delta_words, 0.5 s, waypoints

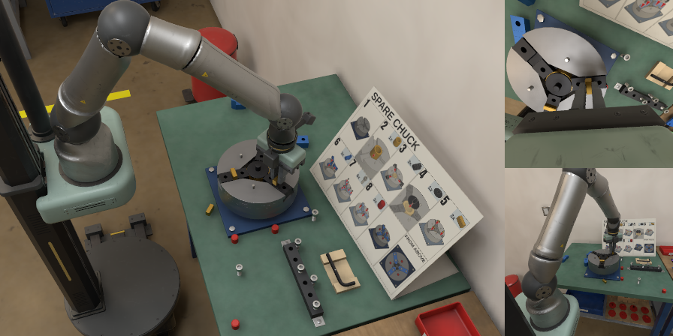R 78 1011 794, 0 100 0, 74 0 -67, 11. Base. Camera 1140, 1 78 63, 100 -1 0

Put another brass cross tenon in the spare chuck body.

R down 6 tipaway 0 close 11 B500501500
